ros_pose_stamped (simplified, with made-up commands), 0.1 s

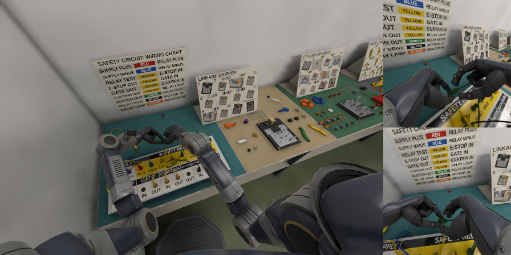R 499 35 148, 15 66 -73, 97 -23 0, 24, tips 15 27 124, 23 66 125, 6 66 126, -10 40 66, -22 39 59. L 508 63 129, -14 -70 -70, -98 20 -1, 2, tips 15 -34 125, 16 -57 126, 7 -45 63, -10 -43 56, -22 -41 51. Base. Head -11 52. Camera 107 -14 708, 61 -12 -78, -19 -98 0
right_pose: {position: {x: 0.4985, y: 0.0350, z: 0.1480}, orientation: {x: -0.730, y: -0.577, z: -0.286, w: 0.229}}
right_gripper: {position: 0.0244}
right_thumb: {thumb_x: 0.0152, thumb_y: 0.0270, thumb_z: 0.1244}
right_index: {index_x: 0.0234, index_y: 0.0664, index_z: 0.1254}
right_middle: {middle_x: 0.0060, middle_y: 0.0665, middle_z: 0.1255}
right_ring: {ring_x: -0.0097, ring_y: 0.0397, ring_z: 0.0656}
right_little: {little_x: -0.0216, little_y: 0.0386, little_z: 0.0594}
left_pose: {position: {x: 0.5084, y: 0.0632, z: 0.1292}, orientation: {x: 0.582, y: -0.715, z: 0.247, w: 0.298}}
left_gripper: {position: 0.0019}
left_thumb: {thumb_x: 0.0148, thumb_y: -0.0339, thumb_z: 0.1246}
left_index: {index_x: 0.0159, index_y: -0.0566, index_z: 0.1260}
left_middle: {middle_x: 0.0066, middle_y: -0.0451, middle_z: 0.0630}
left_ring: {ring_x: -0.0102, ring_y: -0.0426, ring_z: 0.0558}
left_little: {little_x: -0.0217, little_y: -0.0415, little_z: 0.0508}
base: {forward: 0.0000, left: 0.0000, turn_left: 0.000}
head: {pan: -0.192, tilt: 0.899}

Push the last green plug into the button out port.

right_pose: {position: {x: 0.4996, y: 0.0402, z: 0.1394}, orientation: {x: -0.730, y: -0.577, z: -0.286, w: 0.229}}
right_gripper: {position: 0.0152}
right_thumb: {thumb_x: 0.0152, thumb_y: 0.0320, thumb_z: 0.1244}
right_index: {index_x: 0.0234, index_y: 0.0614, index_z: 0.1253}
right_middle: {middle_x: 0.0060, middle_y: 0.0615, middle_z: 0.1255}
right_ring: {ring_x: -0.0097, ring_y: 0.0395, ring_z: 0.0657}
right_little: {little_x: -0.0214, little_y: 0.0386, little_z: 0.0595}
left_pose: {position: {x: 0.5085, y: 0.0632, z: 0.1291}, orientation: {x: 0.582, y: -0.715, z: 0.247, w: 0.298}}
left_gripper: {position: 0.0000}
left_thumb: {thumb_x: 0.0160, thumb_y: -0.0447, thumb_z: 0.1221}
left_index: {index_x: 0.0172, index_y: -0.0470, index_z: 0.1226}
left_ring: {ring_x: -0.0105, ring_y: -0.0425, ring_z: 0.0558}
left_little: {little_x: -0.0213, little_y: -0.0415, little_z: 0.0507}
head: {pan: -0.190, tilt: 0.898}
